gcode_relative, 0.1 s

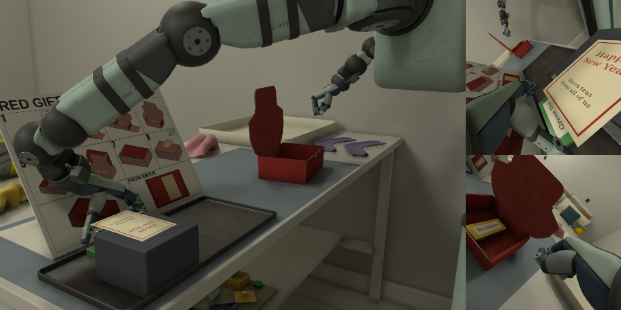R 507 -295 923, -7 16 -98, 85 52 3, 0, tips 29 55 86, 17 35 53, 4 34 54, -8 32 49. L 366 520 821, -18 -7 -98, -21 98 -3, 81, tips 13 26 95, 18 -104 94, 3 -104 96, -11 -105 92. Base. Camera -275 858 1123, 70 -68 -23, -70 -72 1

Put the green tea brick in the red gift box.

T2 G91 G1 X-1.7 Y-0.3 Z-6.8
